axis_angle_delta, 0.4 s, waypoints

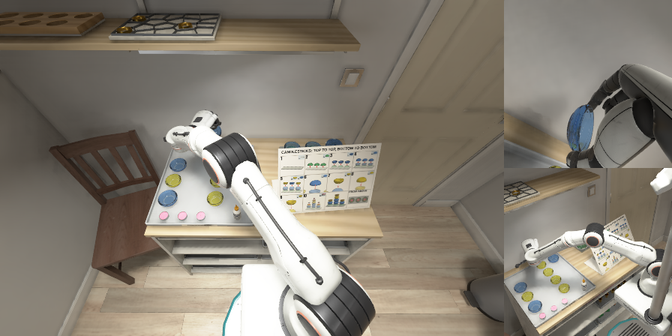R 837 361 143, 46 -29 -84, 85 -14 51, 55, tips 21 13 176, 21 115 178, 10 63 89, -14 61 79, -31 60 73. Base. Head 0 50. Camera 19 159 828, 64 0 -77, 0 -100 0

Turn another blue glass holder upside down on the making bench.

position: 0.8 -5.9 0.5; rotation: 0.58 -0.20 -0.79 28.0; gripper: 4.0; thumb: 0.2 1.4 0.0; index: 0.1 -1.2 -0.1; middle: 0.0 0.0 0.0; ring: 0.0 0.0 0.0; little: 0.1 0.0 0.0
base: 0.0 0.0 0.0
